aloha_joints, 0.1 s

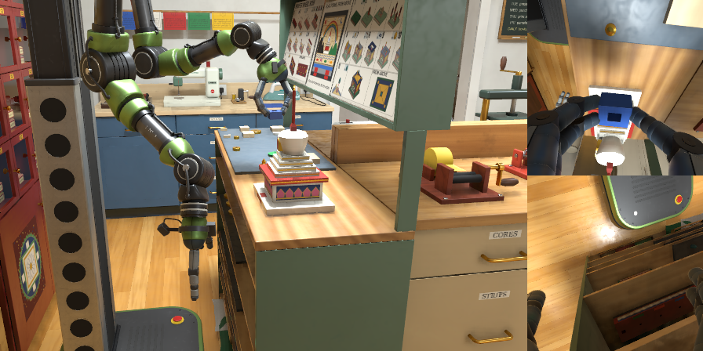R joints 45 -17 75 -32 -45 -103, 229 -388 745, 8 20 -98, 19 96 21, 126, tips 0 -88 137, 12 87 138, -12 87 138. L joints -33 1 111 -8 -68 -140, 468 -57 1061, 0 -34 -94, 100 0 0, 30, tips 0 24 145, 12 -24 146, -12 -24 146. Torso joints 816. Base. Camera 202 -1360 1277, 17 94 -30, 98 -18 1
[-0.568, 0.009, 1.930, -0.140, -1.181, -2.442, 0.24, 0.000, 0.024, 0.145, 0.012, -0.024, 0.146, -0.012, -0.024, 0.146, 0.783, -0.289, 1.313, -0.552, -0.792, -1.790, 1.00, 0.000, -0.088, 0.137, 0.012, 0.087, 0.138, -0.012, 0.087, 0.138, 0.816, 0.000, 0.000, 0.000]

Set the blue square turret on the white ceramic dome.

[-0.651, 0.120, 1.958, -0.188, -1.332, -2.388, 0.13, 0.000, 0.007, 0.139, 0.012, -0.010, 0.142, -0.012, -0.010, 0.143, 0.782, -0.288, 1.313, -0.553, -0.793, -1.788, 1.00, 0.000, -0.088, 0.137, 0.012, 0.087, 0.138, -0.012, 0.087, 0.138, 0.816, 0.000, 0.000, 0.000]
